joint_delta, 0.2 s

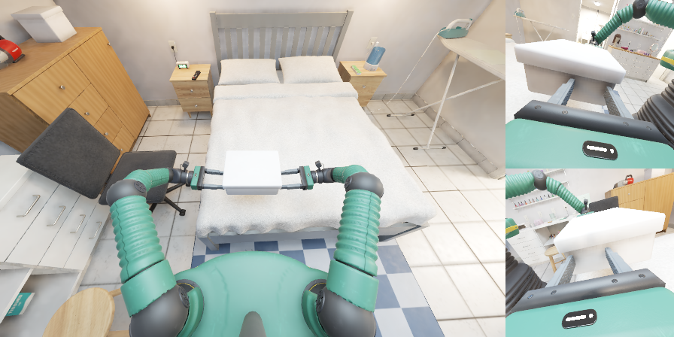R joints 24 75 3 69 63 93 34, 542 -140 804, 0 98 -18, 100 0 0, 69. L joints 34 77 19 69 49 86 39, 542 144 805, 0 -98 -18, -100 0 0, 68. Torso joints 532. Base. Head 0 54. Camera 108 0 1515, 58 0 -82, 0 -100 0

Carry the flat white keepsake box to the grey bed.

R492490505510500498501500 L492489504513503495500500 T472 E500500
